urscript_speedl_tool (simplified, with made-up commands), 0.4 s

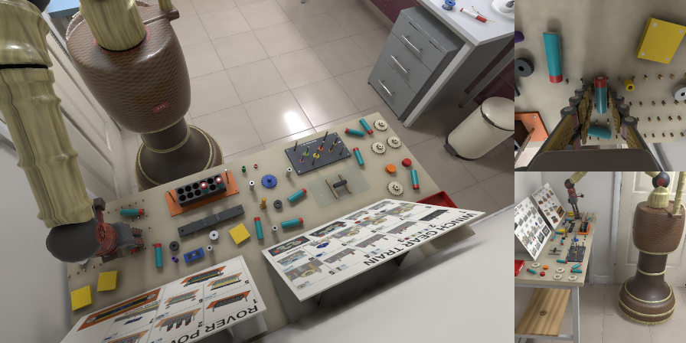R -334 748 185, -9 97 22, -93 0 -38, 27. Base. Camera 774, 2 88 48, 100 -2 0

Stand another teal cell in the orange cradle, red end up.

speedl(in_tool([0.002, 0.001, 0.001, 0.00, 0.00, -0.01]), a=5)
rq_move(254)
set_base([0.000, 0.000, 0.000])
